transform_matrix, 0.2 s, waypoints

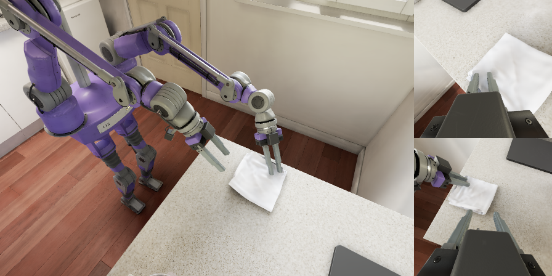R 676 -114 1026, 59 15 -79, 26 -97 1, 50. L 816 10 917, 50 -40 -77, -68 -73 -7, 19. Camera 844 -495 1594, -33 57 -75, 86 50 0
right matrix: 0.762 0.257 0.595 0.676 0.206 -0.966 0.154 -0.114 0.614 0.005 -0.789 1.026; gripper: 0.050
left matrix: 0.530 -0.681 0.505 0.816 -0.557 -0.729 -0.398 0.010 0.639 -0.070 -0.766 0.917; gripper: 0.019

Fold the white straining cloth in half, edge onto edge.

right matrix: 0.762 0.257 0.594 0.676 0.206 -0.966 0.154 -0.114 0.614 0.005 -0.789 1.026
left matrix: 0.530 -0.681 0.505 0.820 -0.557 -0.729 -0.398 0.015 0.639 -0.070 -0.766 0.916; gripper: 0.046
